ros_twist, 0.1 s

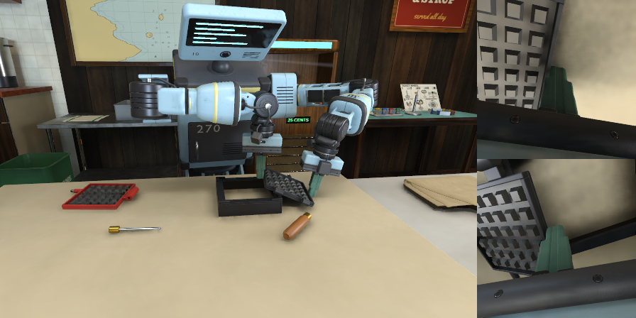R 450 60 73, -1 -2 -100, -26 -97 2, 0. L 490 216 14, -5 -18 -98, 25 95 -19, 0. Base. Camera 1166 -177 373, -92 22 -32, 23 97 0

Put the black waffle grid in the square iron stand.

right_twist: {linear: {x: 0.013, y: 0.025, z: -0.007}, angular: {x: 0.00, y: 0.00, z: 0.00}}
right_gripper: {position: 0.000}
left_twist: {linear: {x: -0.005, y: -0.026, z: 0.017}, angular: {x: 0.00, y: 0.00, z: 0.00}}
left_gripper: {position: 0.000}
cmd_vel: {linear: {x: 0.000, y: 0.000}, angular: {z: 0.00}}
